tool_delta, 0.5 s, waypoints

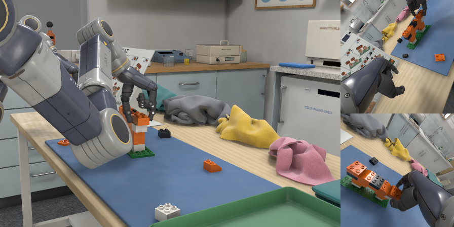R -74 226 980, 1 100 -1, 92 -1 39, 25, tips 15 19 125, 15 74 126, 6 43 71, -10 42 62, -21 40 56. L -329 216 1221, 1 100 0, -100 1 0, 25, tips 15 -19 124, 15 -75 125, 6 -44 74, -10 -40 66, -21 -39 59. Base. Camera 338, 0 22 98, 100 -2 0

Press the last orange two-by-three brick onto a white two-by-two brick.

R498498481500500500499t500500500i500500500m500500503r500499503l500500504 L500500500500500500499t501500500i500500500m500500500r500500500l500500500 B500500500
